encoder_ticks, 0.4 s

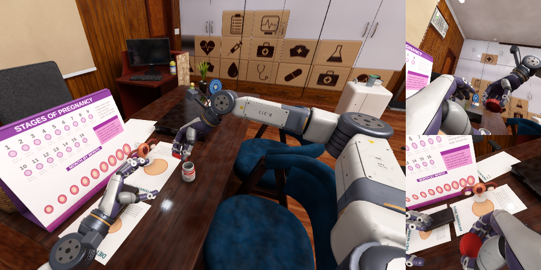R joints 90 67 -86 98 -73 59 -136, 558 -248 937, -26 61 -75, 95 3 -31, 41, tips 15 19 124, 21 75 125, 3 76 125, -12 69 121, -27 89 109. L joints 38 22 -59 103 119 4 -29, 526 -131 927, 10 -97 -21, -74 7 -67, 77, tips 15 0 125, 21 -93 125, 4 -93 125, -12 -93 122, -27 -91 108. Torso joints 580. Head -34 32. Camera 125 -49 1313, 70 -47 -54, -55 -83 0
3074,2806,1072,3158,1221,2723,499,41,15,19,124,21,75,125,3,76,125,-12,69,121,-27,89,109,2480,2303,1376,3214,3398,2093,1723,77,15,0,125,21,-93,125,4,-93,125,-12,-93,122,-27,-91,108,580,1665,2418

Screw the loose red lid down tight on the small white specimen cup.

3088,2779,1047,3153,1083,2719,415,26,17,43,118,20,61,122,4,66,122,-13,69,122,-28,90,109,2725,2330,1100,3156,3593,2266,1808,77,15,0,125,21,-93,125,4,-93,125,-12,-92,122,-28,-94,108,579,1666,2418
